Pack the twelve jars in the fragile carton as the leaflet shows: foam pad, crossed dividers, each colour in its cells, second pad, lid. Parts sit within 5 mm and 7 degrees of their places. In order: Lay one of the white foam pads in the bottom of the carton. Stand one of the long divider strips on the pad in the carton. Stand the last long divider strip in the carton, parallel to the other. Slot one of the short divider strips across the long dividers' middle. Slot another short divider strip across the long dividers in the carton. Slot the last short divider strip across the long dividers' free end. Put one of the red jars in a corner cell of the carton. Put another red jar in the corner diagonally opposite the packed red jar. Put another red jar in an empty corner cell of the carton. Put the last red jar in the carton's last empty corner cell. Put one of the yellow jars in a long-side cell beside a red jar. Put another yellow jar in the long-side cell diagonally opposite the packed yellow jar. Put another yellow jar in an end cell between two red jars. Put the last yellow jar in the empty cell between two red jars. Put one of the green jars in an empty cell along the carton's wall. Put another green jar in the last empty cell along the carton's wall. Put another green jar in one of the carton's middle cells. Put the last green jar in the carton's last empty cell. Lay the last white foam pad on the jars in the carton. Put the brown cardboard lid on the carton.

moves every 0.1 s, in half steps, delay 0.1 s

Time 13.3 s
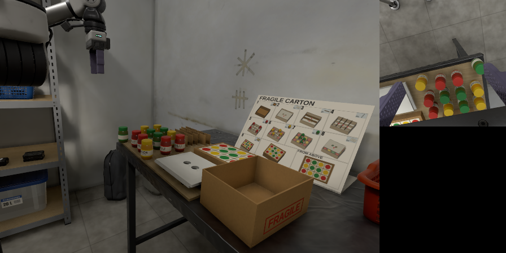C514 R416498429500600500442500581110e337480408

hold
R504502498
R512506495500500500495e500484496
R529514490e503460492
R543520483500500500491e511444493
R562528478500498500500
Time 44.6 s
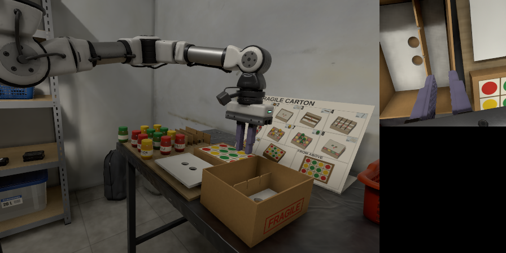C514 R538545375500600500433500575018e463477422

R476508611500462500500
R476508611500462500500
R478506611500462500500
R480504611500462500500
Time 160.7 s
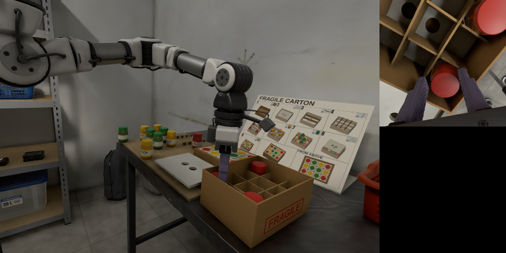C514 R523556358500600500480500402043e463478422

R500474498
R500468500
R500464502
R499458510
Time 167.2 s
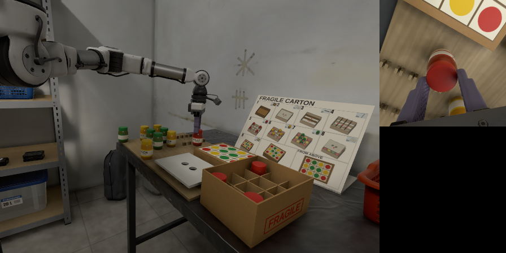C514 R511554460500600500480500402040e423484441

R500422498
R500418496
R503422492
R509436483
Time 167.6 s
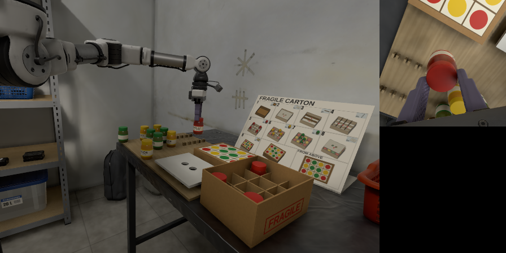C514 R511539459500600500480500402040e422477440

R520450467
R532472440
R544488419
R551498405
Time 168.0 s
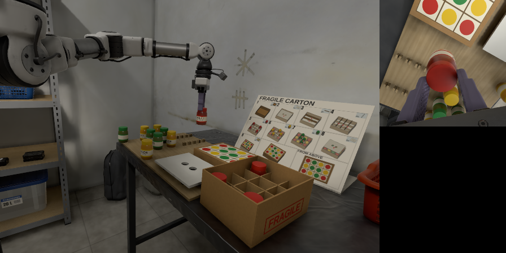C514 R514529453500600500480500402040e425472438

R553498403
R553498403
R555498406
R551498405
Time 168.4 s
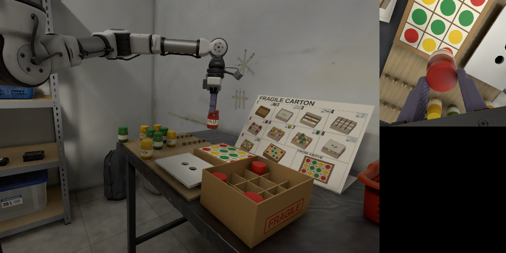C514 R525529434500600500480500402040e435470435

R549498403
R547500403
R549502405
R551502405
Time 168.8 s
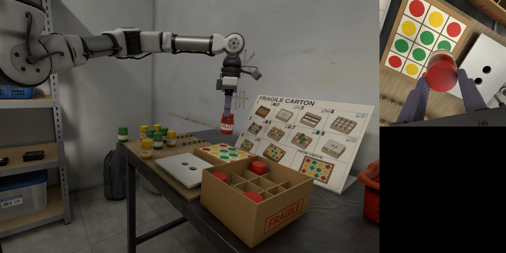C514 R535529415500600500480500402040e446469430

R551502403
R551502401
R553504403
R555502402
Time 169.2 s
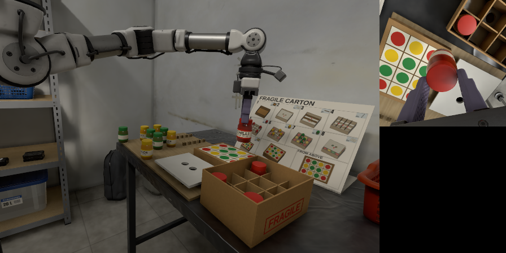C514 R545529395500600500480500402040e459470422

R553502401
R551500401500500498500
R546500407
R544500415
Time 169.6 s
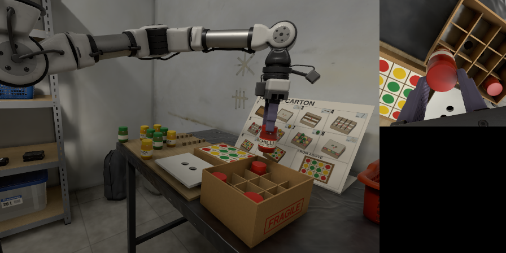C514 R556530376500600500480500402040e473471411

R539500427
R530504446
R520510465
R511516483
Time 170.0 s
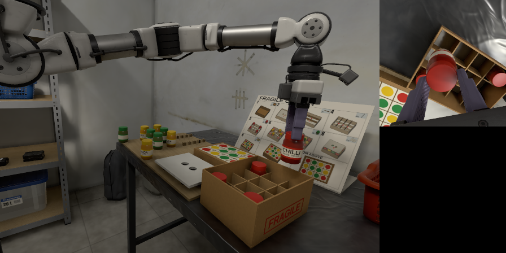C514 R564530361500600500480500402040e482473399

R507518490
R504522494
R502524496
R500528500
